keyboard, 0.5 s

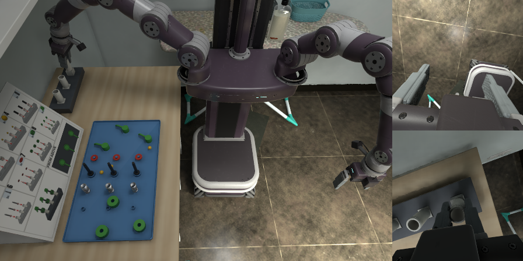R -563 738 899, -26 96 4, 14 0 99, 25. L 557 855 385, 0 100 0, -100 0 1, 94. Base. Camera 1633, 0 81 59, 100 -1 0

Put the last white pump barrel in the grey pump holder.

R> f21 x6
